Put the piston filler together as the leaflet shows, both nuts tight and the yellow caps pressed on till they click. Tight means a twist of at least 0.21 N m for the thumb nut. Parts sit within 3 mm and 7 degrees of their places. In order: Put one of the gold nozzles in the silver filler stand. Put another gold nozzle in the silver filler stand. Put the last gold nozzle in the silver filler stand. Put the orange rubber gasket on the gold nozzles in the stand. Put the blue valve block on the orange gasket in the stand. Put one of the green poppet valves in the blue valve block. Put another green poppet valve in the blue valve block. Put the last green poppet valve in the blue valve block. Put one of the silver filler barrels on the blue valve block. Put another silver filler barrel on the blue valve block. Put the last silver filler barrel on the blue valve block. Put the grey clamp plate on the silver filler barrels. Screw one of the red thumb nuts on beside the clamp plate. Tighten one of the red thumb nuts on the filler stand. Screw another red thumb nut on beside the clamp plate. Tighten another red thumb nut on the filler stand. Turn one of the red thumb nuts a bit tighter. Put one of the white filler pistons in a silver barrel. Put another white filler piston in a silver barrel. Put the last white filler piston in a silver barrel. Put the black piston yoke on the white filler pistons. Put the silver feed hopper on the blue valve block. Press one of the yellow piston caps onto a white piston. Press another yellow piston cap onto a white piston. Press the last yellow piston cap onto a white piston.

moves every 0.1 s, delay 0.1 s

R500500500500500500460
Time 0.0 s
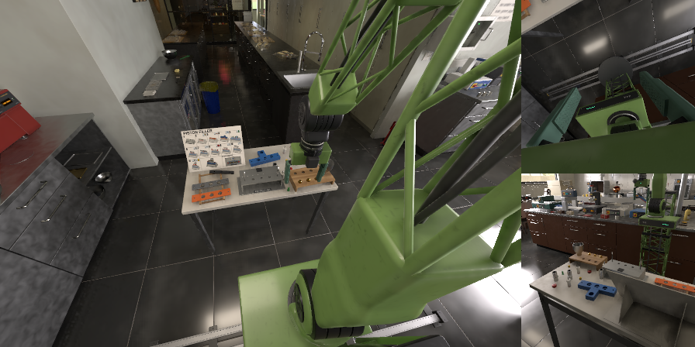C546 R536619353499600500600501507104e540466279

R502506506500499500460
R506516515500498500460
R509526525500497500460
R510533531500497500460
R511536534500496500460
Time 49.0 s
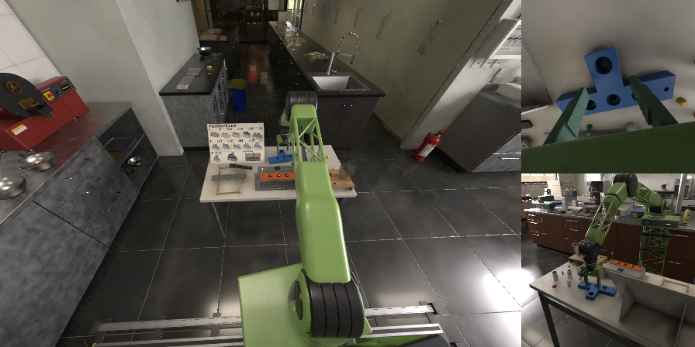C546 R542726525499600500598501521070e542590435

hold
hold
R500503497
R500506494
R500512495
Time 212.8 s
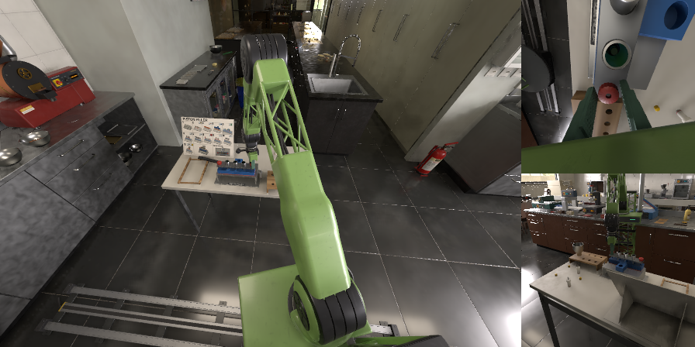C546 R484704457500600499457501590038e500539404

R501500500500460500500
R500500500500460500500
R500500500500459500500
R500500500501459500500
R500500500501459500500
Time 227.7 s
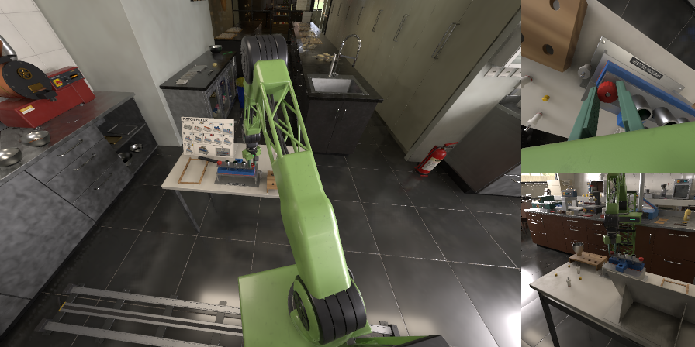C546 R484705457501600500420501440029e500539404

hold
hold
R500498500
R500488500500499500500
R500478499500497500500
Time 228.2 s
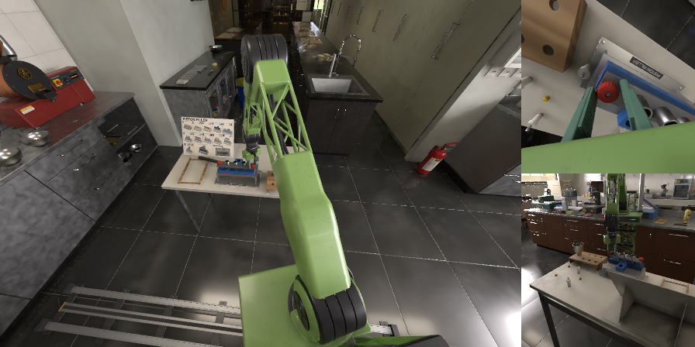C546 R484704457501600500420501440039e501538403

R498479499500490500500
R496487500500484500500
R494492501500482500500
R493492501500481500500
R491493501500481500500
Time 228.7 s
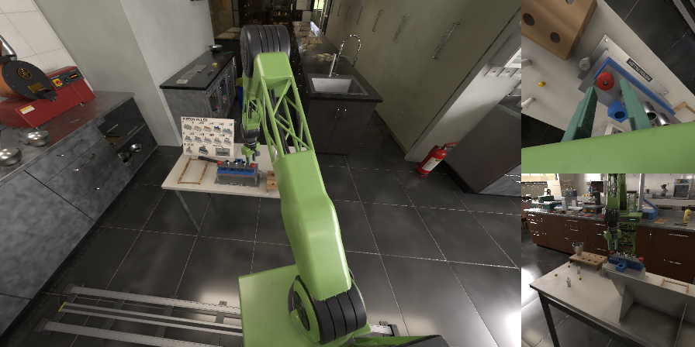C546 R482695457501600500437501423039e500533399

R490495501500481500500
R492496500500481500500
R494497500500481500500
R494499501500482500500
R493499501500482500500
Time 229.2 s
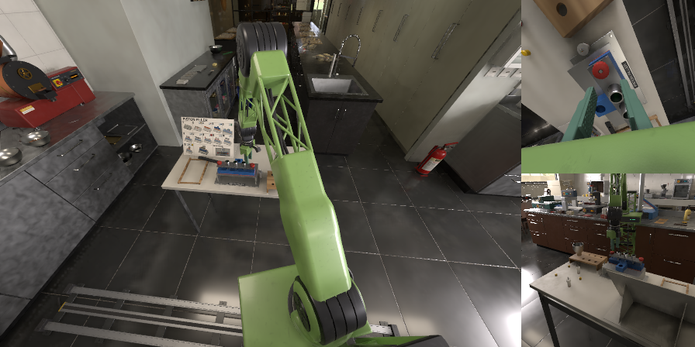C546 R478693457501600501469501405039e498532398

R492498501500481500500
R493499501500481500500
R493499501500481500500
R492499501500481500500
R492498501500482500500
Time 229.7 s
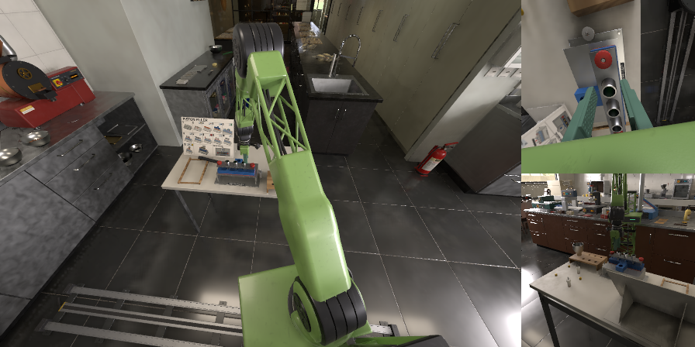C546 R474692458501600501504501400039e495532397

R492498502500482500500
R491499502500481500500
R489500501500481500500
R489500501500481500500
R490499501500481500500
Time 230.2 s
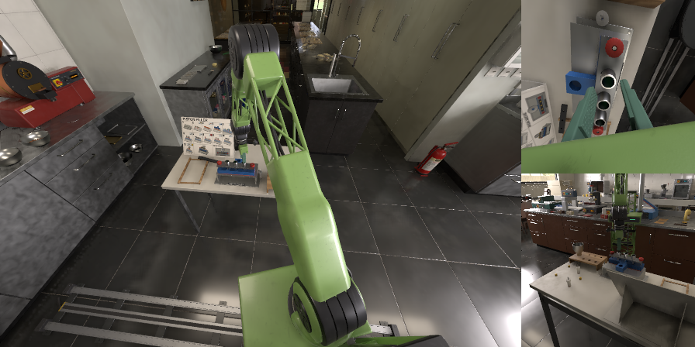C546 R469692459500600501539501408039e492533397

R490499501500481500500
R489500502500482500500
R489501502500482500500
R489501501500481500500
R489499500500481500500
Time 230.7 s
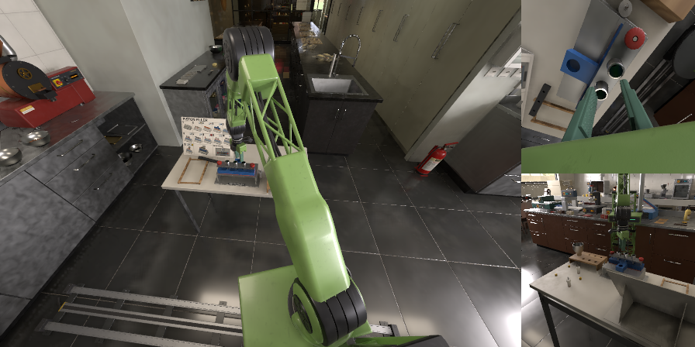C546 R463692459500600501569501427039e488535396

R489499501500481500500
R489500501500481500500
R489502501500482500500
R489502501500482500500
R490501501500481500500
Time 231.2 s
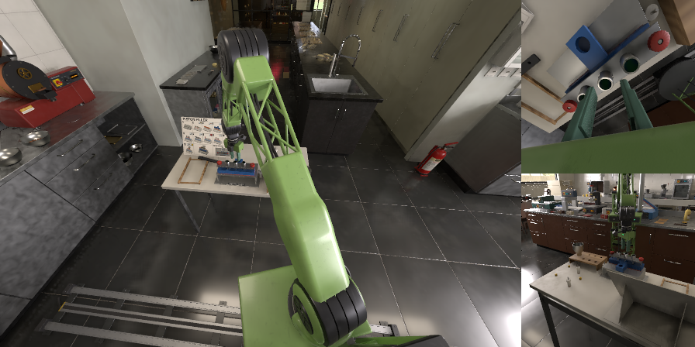C546 R457692460500600501590500456039e485536396

R490500501500481500500
R490500501500481500500
R490501501500481500500
R490500501500482500500
R489499500500482500500
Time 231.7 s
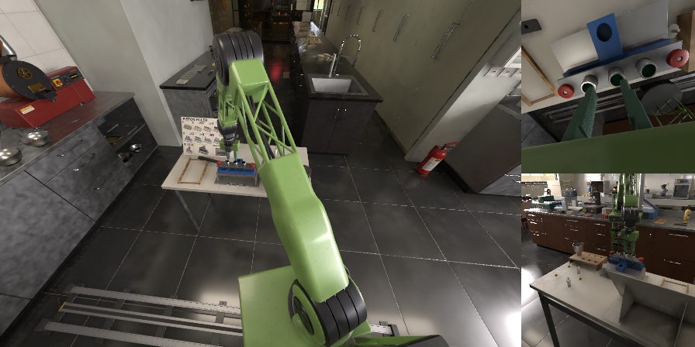C546 R452692460500600501600500491039e481537395

R489500500500481500500
R490500501500481500500
R490500501500481500500
R490500502500481500500
R489500502500481500500
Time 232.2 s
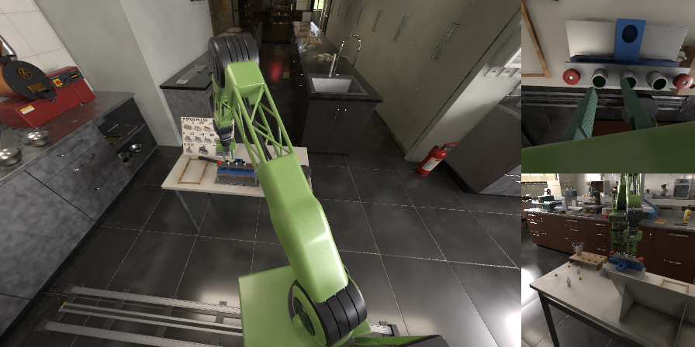C546 R446692461500600501596500527039e478539395

R490501502500482500500
R491500501500482500500
R491500501500481500500
R491501501500481500500
R491502501500481500500
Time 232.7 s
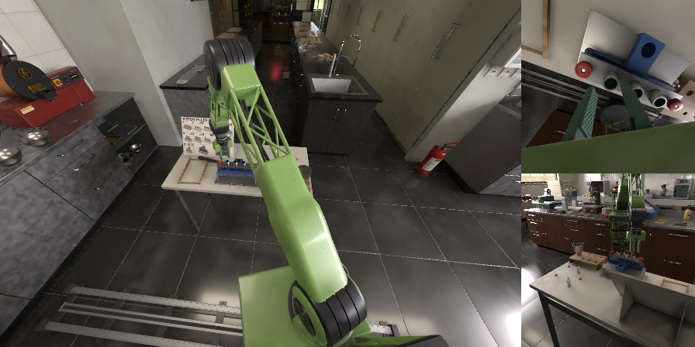C546 R440692461500600500581500559039e475540395

R492502501500481500500
R493501501500482500500
R493501501500482500500
R493501501500481500500
R493502501500481500500
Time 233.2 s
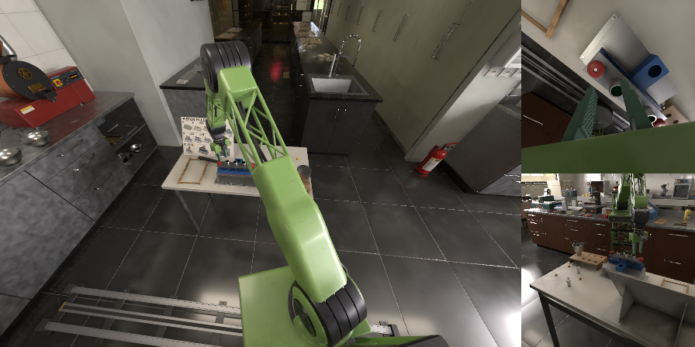C546 R436693462500600500555500583039e472542395

R493503501500481500500
R493503501500481500500
R492504501500481500500
R490506501500482500500
R491508500500482500500
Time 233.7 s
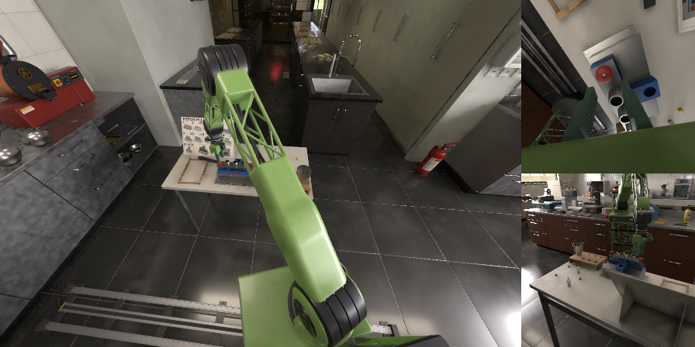C546 R432695462500600500522500598039e469545395

R493508500500481500500
R496509500500482500500
R498512501500485500500
R500517501500491500500
R501519501
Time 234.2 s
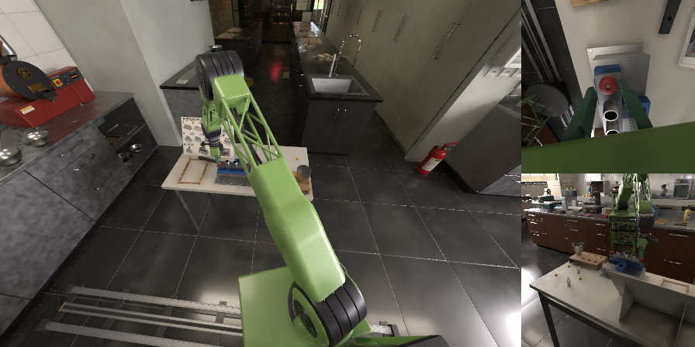C546 R429700463500600500490500600039e467550397

R500513501
R500504500
hold
hold
R500500500500517500477
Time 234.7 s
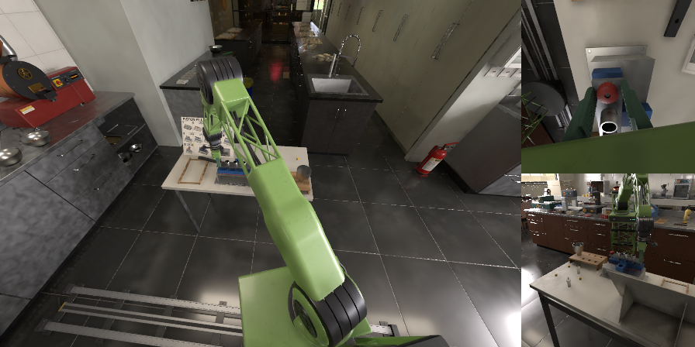C546 R429705463500600499490500599039e466552398

R500500500500534500500
R500500500500540500500
R499499501500540500500
R499499501500540500500
R499499501501540500500
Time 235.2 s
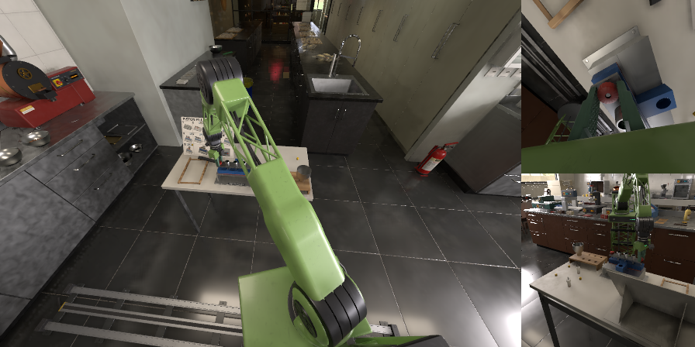C546 R430705462500600499550501587029e466552399

R499499501501540500500
R499499501500540500500
R499499501500540500500
R500499501501541500500
R500499501501542500500
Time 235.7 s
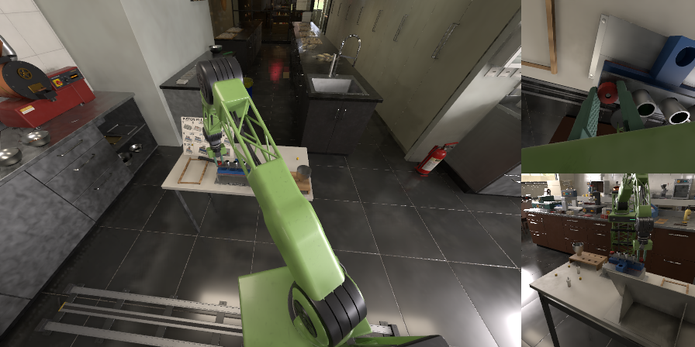C546 R430705462499600500596501529029e466552399

R499499500501542500500
R499499500500541500500
R499499500500541500500
R500499500500542500500
R500499500500539500500
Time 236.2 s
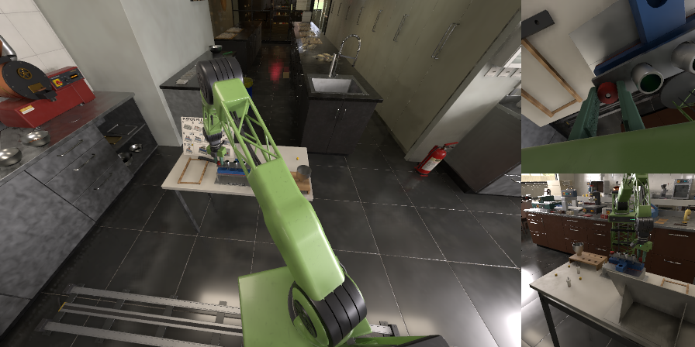C546 R430705462500600500588501453029e466552399

R500499500500529500500
R500499500500519500500
R500499500500515500500
R500499500500514500500
R500499500500514500500
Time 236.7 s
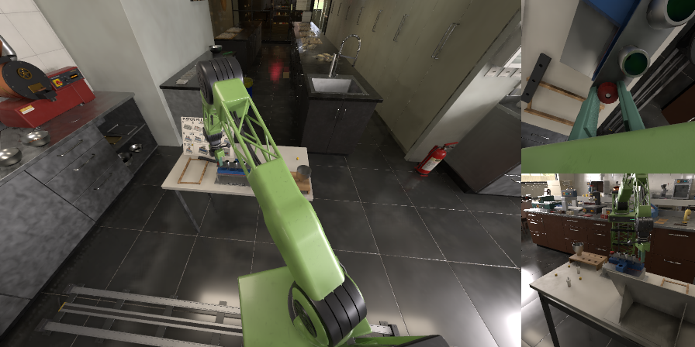C546 R430705462500600501559501419029e466552399

R500499500500514500500
R500499500500514500500
R500499500500514500500
R500499500500514500500
R500499500500514500500
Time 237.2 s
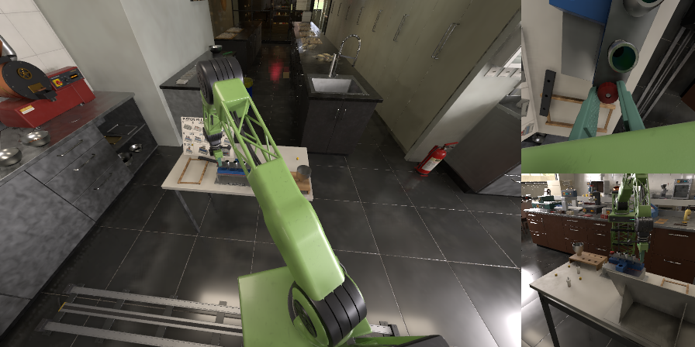C546 R430705462500600501537501407029e467552399

R500499500500514500500
R500499500500514500500
R500499500500514500500
R500499499500514500500
R500499499500515500500
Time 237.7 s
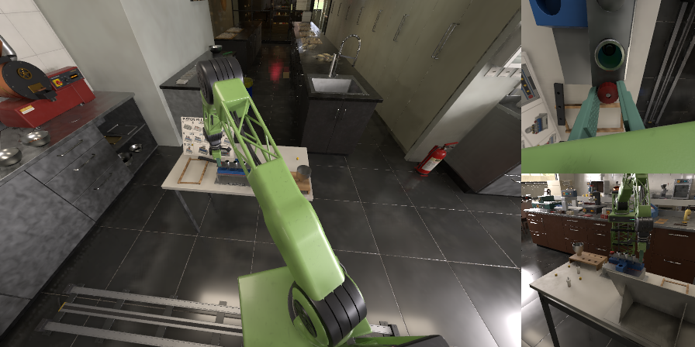C546 R430705462500600501513501401029e467552399

R500500500500497500500
hold
hold
hold
hold
R501500500500505500500
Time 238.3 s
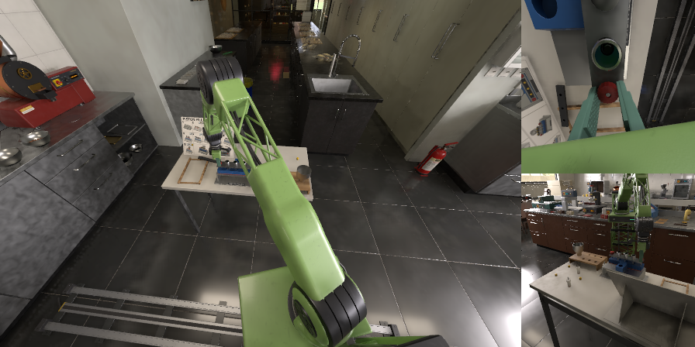C546 R429705462500600501513501401029e466552399

R501500500500511500500
R501500500500514500500
R500500500500514500500
R500500500500509500500
hold
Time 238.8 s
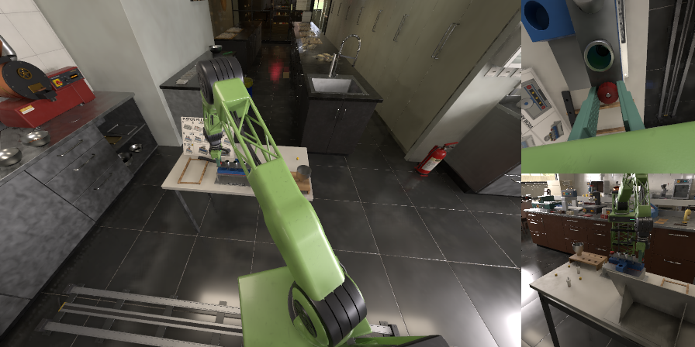C546 R430705462500600501494501400029e467552399

hold
R500500500500507500500
R500500500500513500500
R500500500500514500500
R500500500500514500500
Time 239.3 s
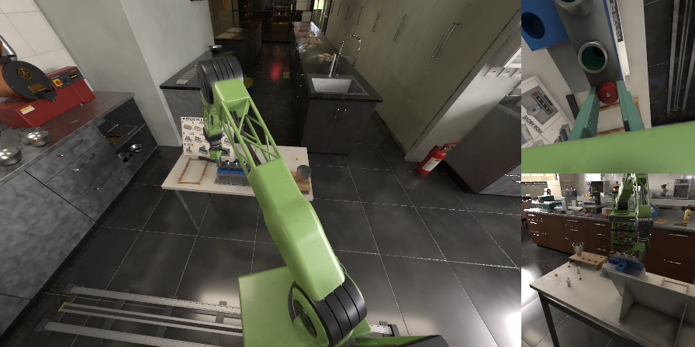C546 R430705462500600501483501402029e467552399

R500500500500510500500
hold
hold
R500500500500502500514
R500500500500502500513
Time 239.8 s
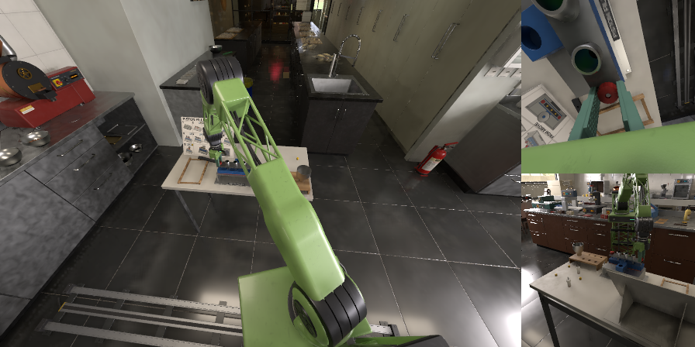C546 R430705462500600501474501404028e467552399

hold
hold
R500499500
R501486500
R504473500
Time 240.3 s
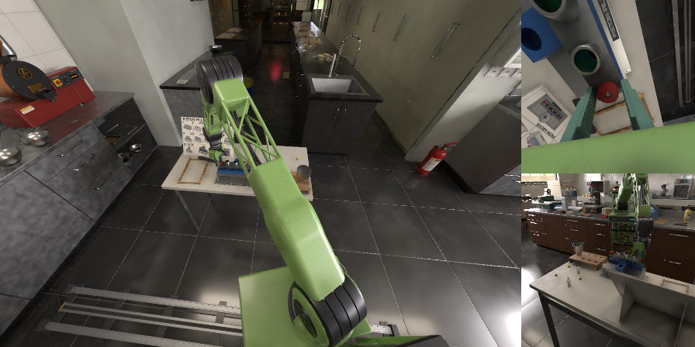C546 R430704462500600501472501404042e467550398

R520471501500498502500
R538479502500496503500
R549490503501496503500
R552499502501497503500
R553504503500497503500
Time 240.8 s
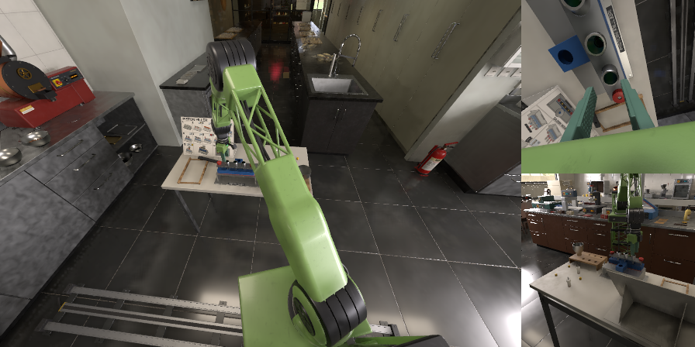C546 R449694463495600502477501403042e483539398

R554503503500497503500
R553501502501497503500
R553501501501497502500
R554504502500497502500
R553507503500496503500
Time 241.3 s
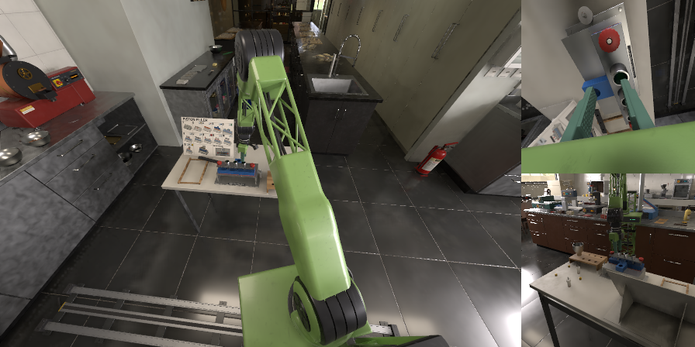C546 R479695465490599502483501401042e503535402

R548516503501496504500
R541528502500496503500
R525539502500497503500
R511544502500497503500
R504537500
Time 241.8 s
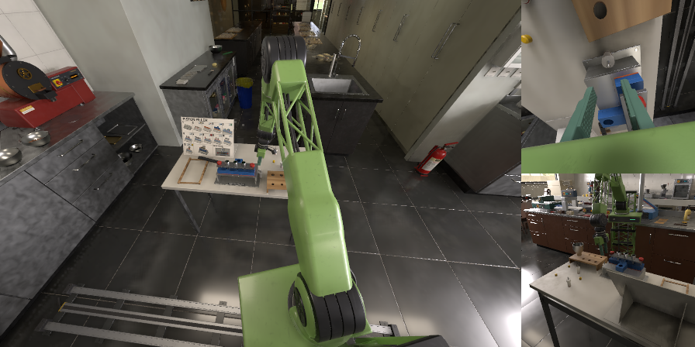C546 R496709466484599502489500401042e516546413

R502525500
R500511499501500500500
hold
R500500500
hold
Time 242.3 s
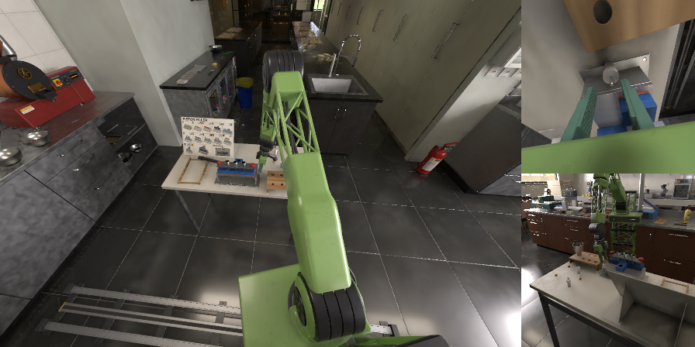C546 R497718466483599502490501400042e516551416

hold
hold
R500502496
R500506492
R500516494
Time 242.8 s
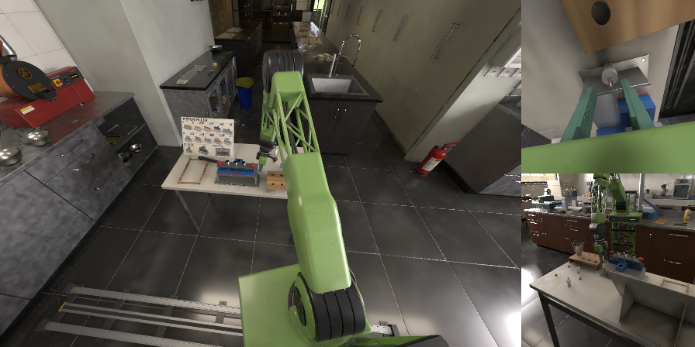C546 R497720464483599502490501400042e516551416

R500525498
R500526501
R500520501
R500510500
R500504500
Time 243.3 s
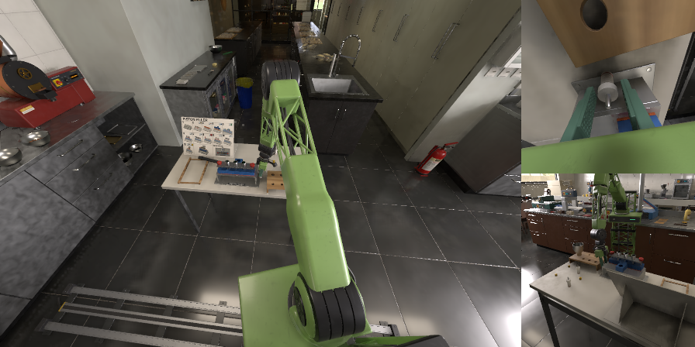C546 R497730464483599502490501400042e515560421

R500500500
hold
hold
R500500500500500500475
hold
hold
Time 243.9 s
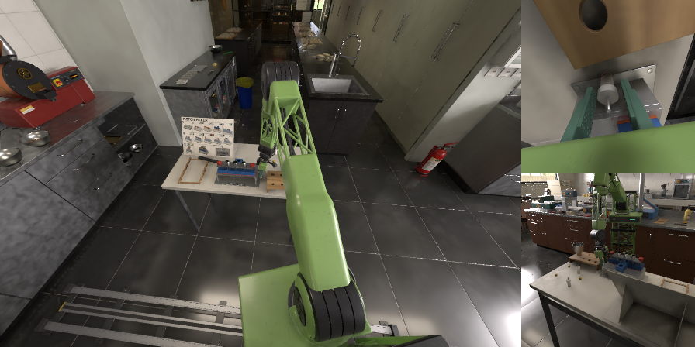C546 R497730464483599502490501400032e515560421

hold
hold
hold
R500493500
R500480499
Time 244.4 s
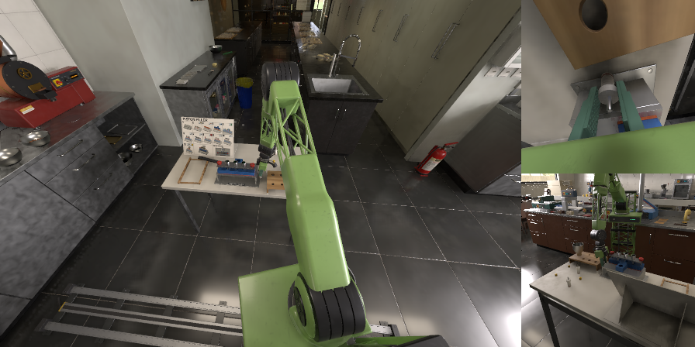C546 R497730464483599502490501400028e515559420

R500466499500499500500
R500456501500497500500
R499451501499496500500
R497449500499496500500
R492450499500496500500
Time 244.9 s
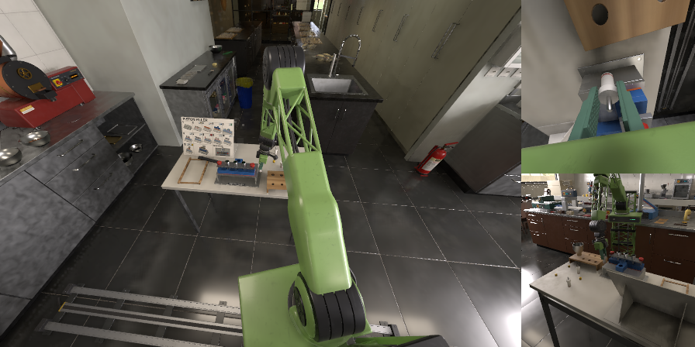C546 R497709464483599502494501400028e517541410

R485451498500495500500
R476456498500495500500
R466464498500496500500
R458474498499496500500
R453484497499496500500
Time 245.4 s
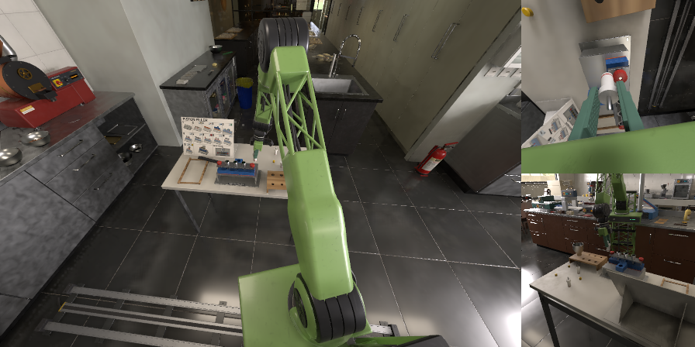C546 R484685463483599500503501400028e509528398

R451490497500496500500
R450491498500496500500
R450490499500496500500
R449492498500496500500
R452498498501496501500
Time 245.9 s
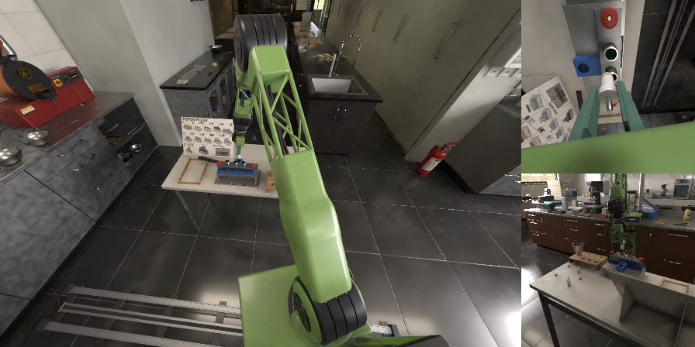C546 R457679462484599498510500401028e492529393

R459507500500496501500
R472514502500497500500
R487518502
R497513500
R501506500500500501500
